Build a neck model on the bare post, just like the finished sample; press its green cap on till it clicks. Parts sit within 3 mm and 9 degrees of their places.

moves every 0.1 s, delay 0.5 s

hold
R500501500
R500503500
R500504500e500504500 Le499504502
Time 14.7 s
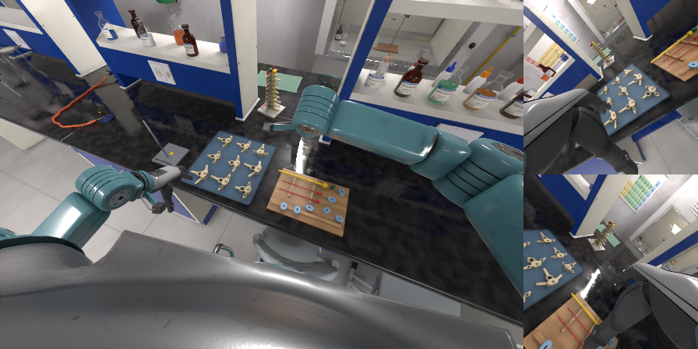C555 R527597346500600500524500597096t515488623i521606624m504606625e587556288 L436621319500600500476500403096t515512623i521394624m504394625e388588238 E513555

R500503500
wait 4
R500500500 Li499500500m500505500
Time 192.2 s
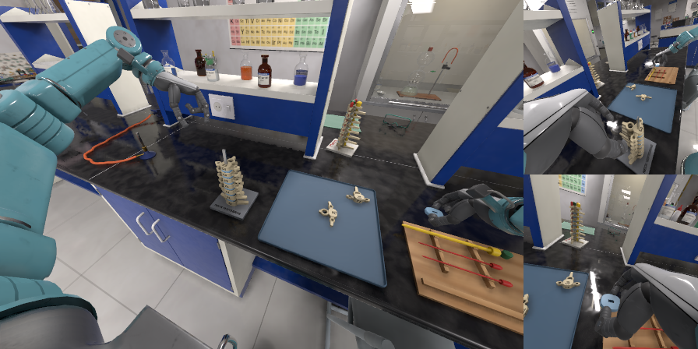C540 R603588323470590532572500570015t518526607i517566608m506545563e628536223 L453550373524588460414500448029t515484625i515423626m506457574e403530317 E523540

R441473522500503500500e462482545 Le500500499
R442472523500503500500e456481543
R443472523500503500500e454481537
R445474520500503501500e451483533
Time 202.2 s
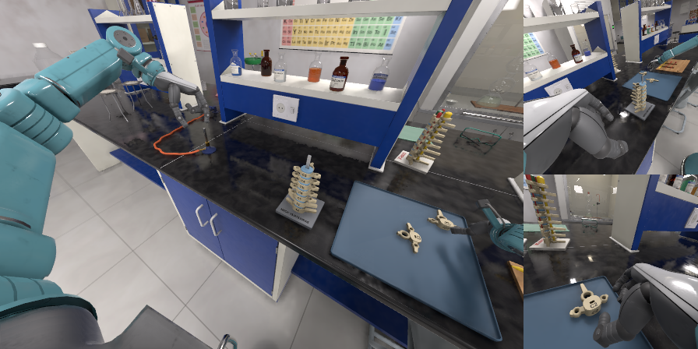C540 R657619328490583554598500517029t516517607i516577608m506544574e625551232 L453550373525588460414500448029t515483625i515423626m506457574e403530317 E523540

hold
hold
R501500499
hold
R500500500
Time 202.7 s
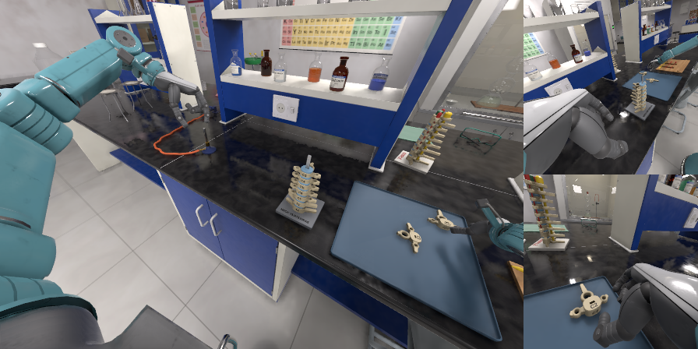C540 R657619329491583554599500517029t516517607i516577608m506544574e625551232 L453550373525588460414500448029t515483625i515423626m506457574e403530317 E523540

hold
Rt500500501i500501502
Rt501496508i499507510
Rt503487515i499517516
Rt498477515i499522513
Rt499477508i501516505
Ri501510500
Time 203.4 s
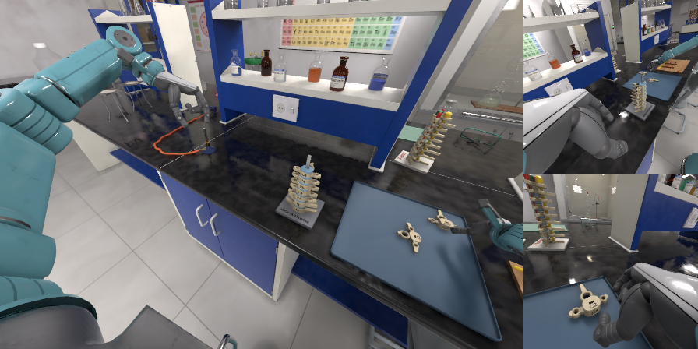C540 R657619328491583554599500517029t516517607i516577608m506543574e625551232 L453550373525588460414500448029t515483625i515423626m506457574e403530317 E523540

Rt500494499
Rt499497499
hold
hold
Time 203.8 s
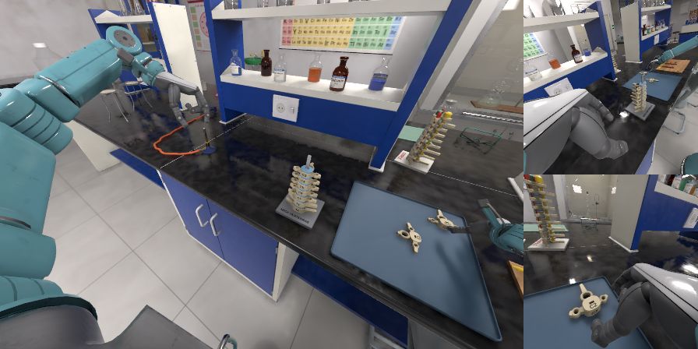C540 R657619328491583554599500517058t517499624i514600625m506544574e625551232 L453550373525588460414500448029t515483625i515423626m506457574e403530317 E523540

hold
R500501503t500509502i500490502
R499503507t500515502i500484502
R498504510t500516501i500483501
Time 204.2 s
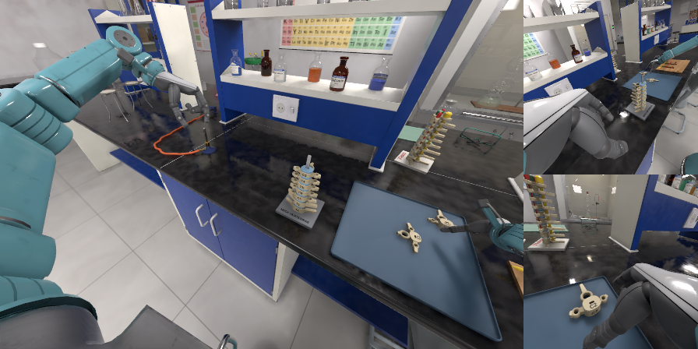C540 R657619328491583554599500517072t515488623i515605623m506543574e625551232 L453550373525588460414500448029t515483625i515423626m506457574e403530317 E523540

R498503510t500512500i500488500
R499503509t500510500i500488500
R499503508t500512500i500495500
R499503508t500506500i500495500
R499504508t500503500i500496500
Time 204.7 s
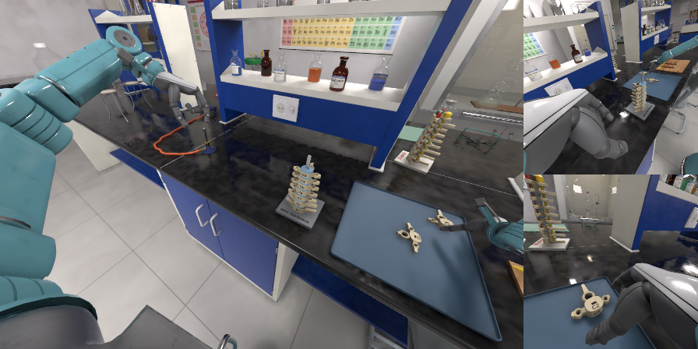C540 R657620331491583554599500517051t515501625i515590625m506544574e624552235 L453550373524588460414500448029t515483625i515423626m506457574e403530317 E523540

R499507506t500502500
R499509504t500503500
R499509502i500497500
R500508501t500501500i499500500
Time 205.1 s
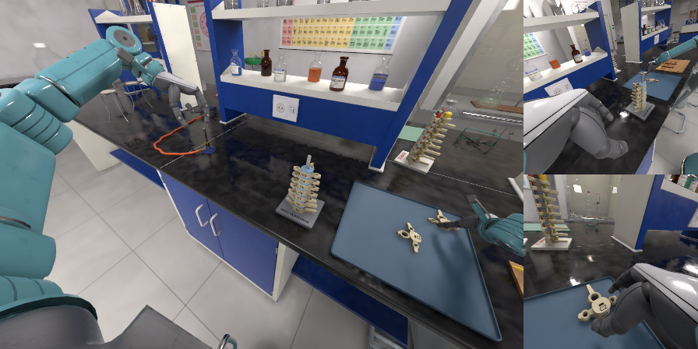C540 R657621335491583554599500517034t515514625i515581625m506544574e621554239 L453550373524588460414500448029t515483625i515423626m506457574e403530317 E523540

R500506500t500501500
Ri500501500
hold
R500499500500499500500
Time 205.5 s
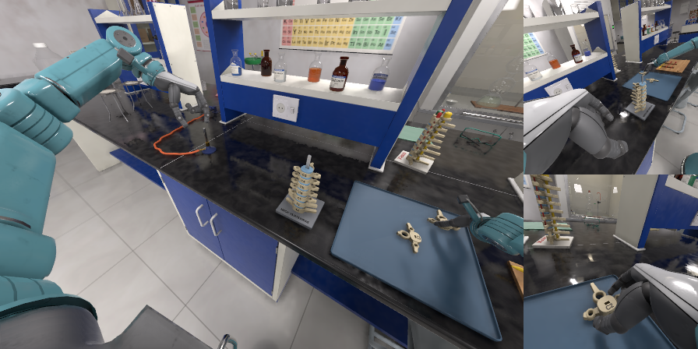C540 R656625337491583554599500517029t515516625i515577625m506544574e620556242 L453550373524588460414500448029t515483625i515423626m506457574e403530317 E523540

hold
hold
R500501500t500503500i500497500
Rt500505500i500495500
Rt500505500i500495500
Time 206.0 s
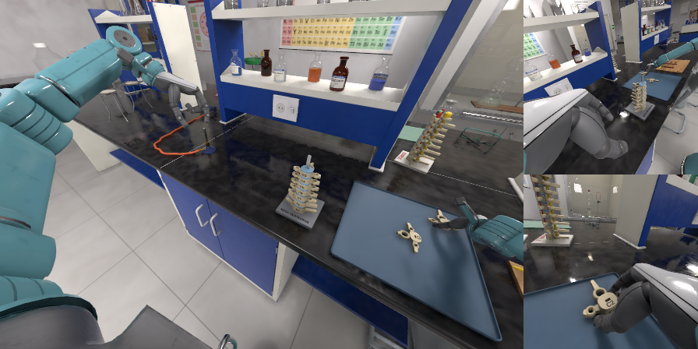C540 R656626337491583554599500517029t515517625i515577625m506544574e619557242 L453550373525588460414500448029t515483625i515423626m506457574e403530317 E523540

Rt500505500i500495500
Rt500505500i500495500
Rt500501500i500499500
Rt500503499i501496499
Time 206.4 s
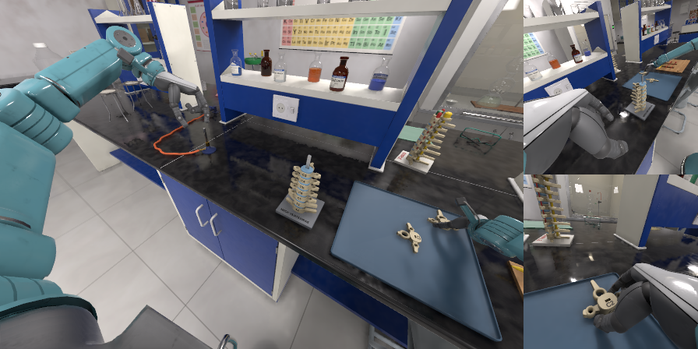C540 R656626337490583554598500518025t515519625i515574625m506543574e619557242 L453550373525588460414500448029t515483625i515423626m506457574e403530317 E523540

R500499500t500507498i501492498m500500498
R500491500t500511498i501489498m500500497
R499480500m500500497
R492471501t501511498i501490498m500500497e508481493
R482466502500501500500m500500497e508478493
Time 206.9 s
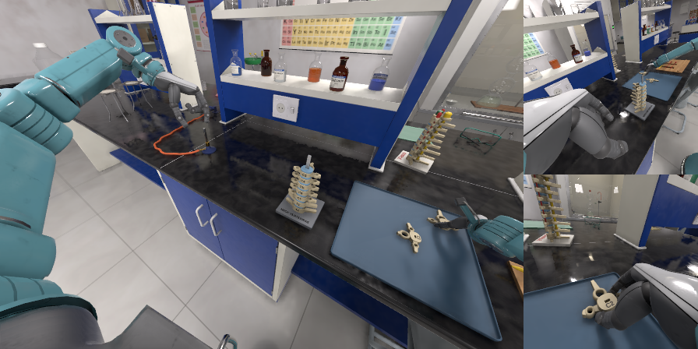C540 R656626337490583554598500518020t515522625i515571626m506543574e619557242 L453550373525588460414500448029t515483625i515423626m506457574e403530317 E523540

R467462504m500500497e506477494
R454458505500501500500e503477498
R446456505500502500500m500500497
R445456505
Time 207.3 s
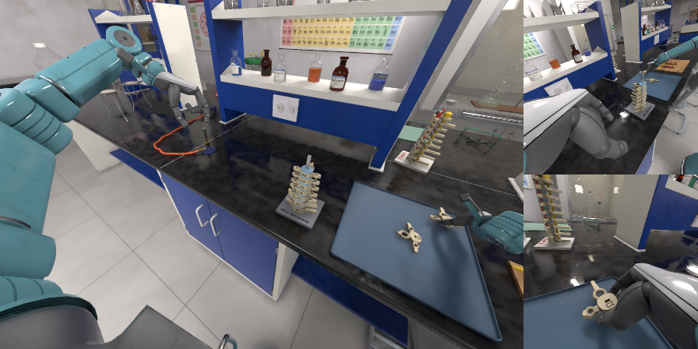C540 R655619337490583554598500517019t515523624i515570625m507544570e621552240 L453550373525588460414500448029t515483625i515423626m506457574e403530317 E523540

R446456507499501500500
R447454509499501501500m500501497e489476518
R447453510499502501500e485475522
R447453509e482474523
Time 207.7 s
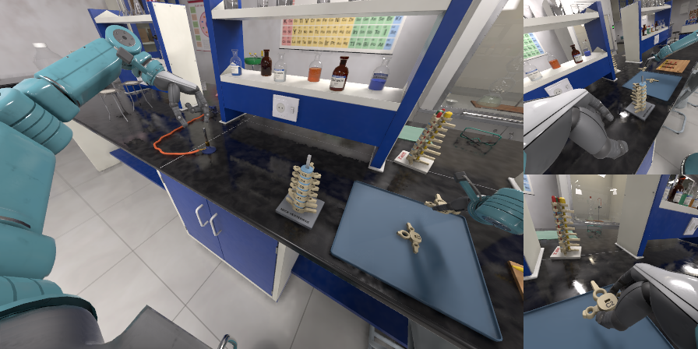C540 R637601339492583555599499515019t515523624i515570625m507544567e623543238 L453550373525588460414500448029t515483625i515423626m506457574e403530317 E523540

R445456507499501500500e479475524
R443459506500502500500e475477525
R439465506e470480528
R434471507500502500500e462481532
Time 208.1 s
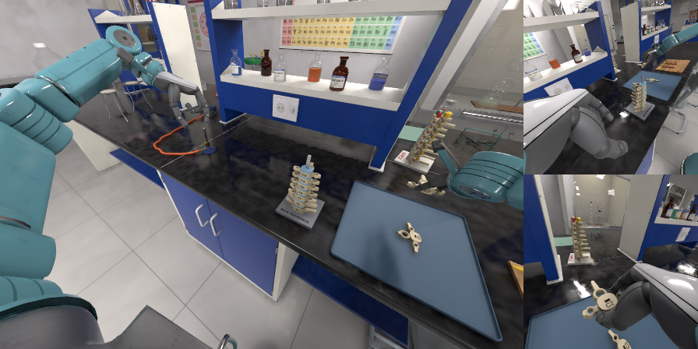C540 R615582342493583555599500513019t515523624i515570625m507545563e619533245 L453550373524588460414500448029t515483625i515423626m506457574e403530317 E523540

R431479509e457484532
R430487510499501500500e451491533
R431495510499502501500e449497530
R434499510e446499527
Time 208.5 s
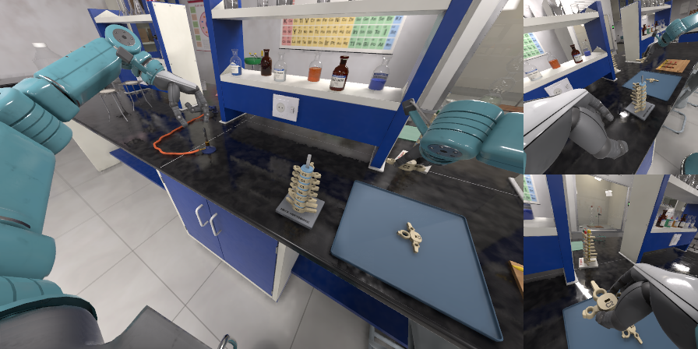C540 R590564345494583555599500510019t515523624i515570625m507545563e608523256 L453550373524588460414500448029t515483625i515423626m506457574e403530317 E523540

R444502507500501500500e453500519
R457504504
R476507502
R491510501
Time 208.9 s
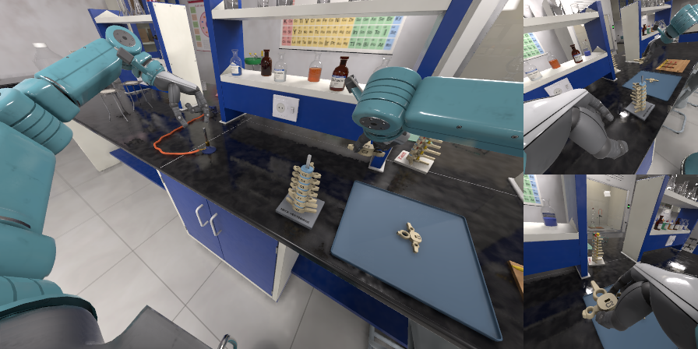C540 R561558349496584554600500507019t515523624i515570625m507545563e588519270 L453550373524588460414500448029t515483625i515423626m506457574e403530316 E523540

R499508500
R500504500
hold
hold
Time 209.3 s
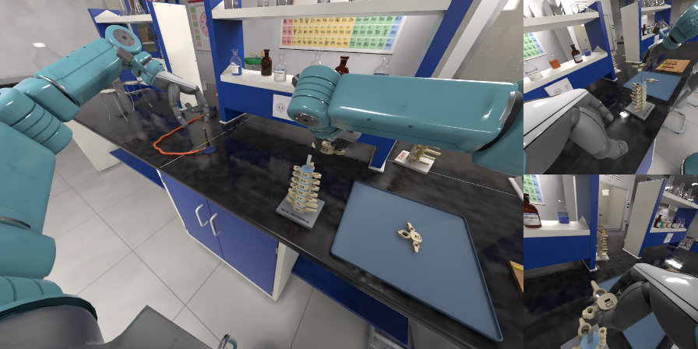C540 R542560351496584554600500506019t515523624i515570625m507545563e573520276 L453550373525588460414500448029t515483625i515423626m506457574e404530317 E523540

hold
R492500502502499500500
R483500505503498500500
R482501505503498500500
